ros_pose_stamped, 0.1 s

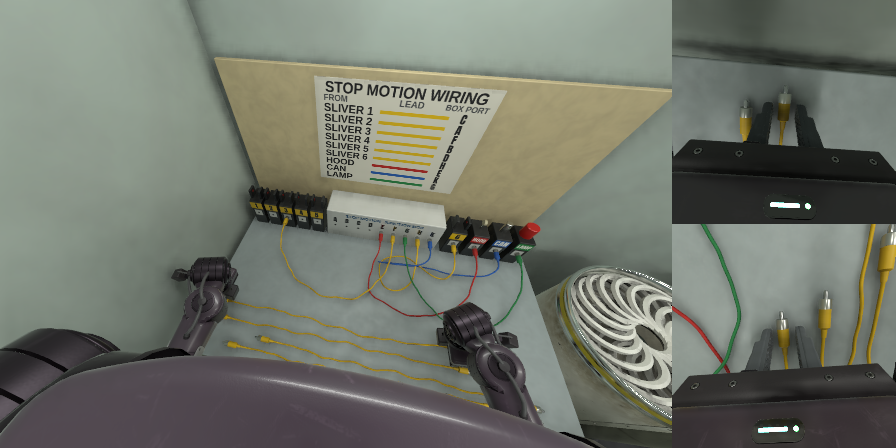R 285 -271 14, 1 -26 -97, -100 -4 0, 27. L 300 381 16, 1 26 -97, 100 -2 0, 27. Base. Head 10 52. Camera 126 13 679, 61 11 -79, 17 -98 0
right_pose: {position: {x: 0.2854, y: -0.2709, z: 0.0143}, orientation: {x: 0.714, y: -0.688, z: 0.094, w: 0.092}}
right_gripper: {position: 0.0271}
left_pose: {position: {x: 0.2999, y: 0.3811, z: 0.0155}, orientation: {x: -0.708, y: -0.694, z: -0.094, w: 0.090}}
left_gripper: {position: 0.0271}
base: {forward: 0.0000, left: 0.0000, turn_left: 0.000}
head: {pan: 0.175, tilt: 0.906}

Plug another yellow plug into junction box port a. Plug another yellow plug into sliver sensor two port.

right_pose: {position: {x: 0.2854, y: -0.2709, z: 0.0138}, orientation: {x: 0.714, y: -0.688, z: 0.094, w: 0.092}}
right_gripper: {position: 0.0001}
left_pose: {position: {x: 0.3000, y: 0.3813, z: 0.0156}, orientation: {x: -0.708, y: -0.694, z: -0.094, w: 0.090}}
left_gripper: {position: 0.0001}
base: {forward: 0.0000, left: 0.0000, turn_left: 0.001}
